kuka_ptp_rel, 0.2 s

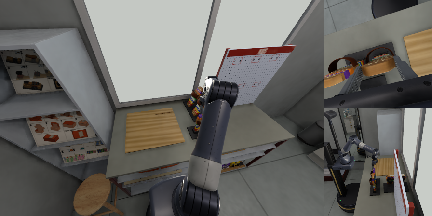R joints 31 54 51 -7 89 150, 512 -302 278, -26 1 -96, 0 100 0, 71. Torso joints 592. Base. Head -12 43. Camera 23 135 843, 72 -15 -68, -20 -98 0

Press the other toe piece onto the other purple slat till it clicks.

PTP_REL {A1 -0.11, A2 0.36, A3 -0.29, A4 0.04, A5 -0.29, A6 -0.11}
GRIP(60.0)
